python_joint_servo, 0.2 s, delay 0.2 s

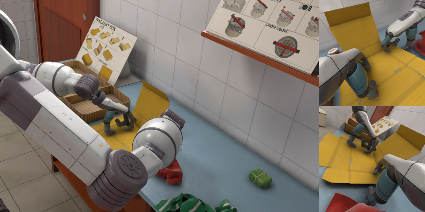R joints 48 53 -54 96 85 -46 -42, 633 -221 2, 4 8 -100, 43 90 9, 28, tips 24 25 133, 25 92 135, 9 54 93. L joints 46 32 -64 109 20 -58 65, 584 -57 1, -6 -32 -95, -98 19 -1, 27, tips 24 -25 133, 25 -91 135, 9 -54 93. Torso joints 536. Base. Camera -148 -1115 893, 58 65 -50, 77 -63 8
right.servo_j([0.836, 0.922, -0.946, 1.670, 1.487, -0.796, -0.736])
right.gripper.move(0.028)
right.move_thumb(0.024, 0.025, 0.133)
right.move_index(0.025, 0.092, 0.135)
right.move_middle(0.009, 0.054, 0.093)
left.servo_j([0.808, 0.564, -1.122, 1.900, 0.356, -1.020, 1.129])
left.gripper.move(0.027)
left.move_thumb(0.024, -0.025, 0.133)
left.move_index(0.025, -0.091, 0.135)
left.move_middle(0.009, -0.054, 0.093)
torso.move(0.536)
base.move(0.000, 0.000, 0.000)

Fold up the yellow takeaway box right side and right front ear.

right.servo_j([0.842, 0.913, -0.947, 1.668, 1.478, -0.799, -0.727])
left.servo_j([0.804, 0.561, -1.125, 1.885, 0.351, -1.007, 1.126])
left.gripper.move(0.031)
left.move_thumb(0.022, -0.024, 0.135)
left.move_index(0.024, -0.095, 0.137)
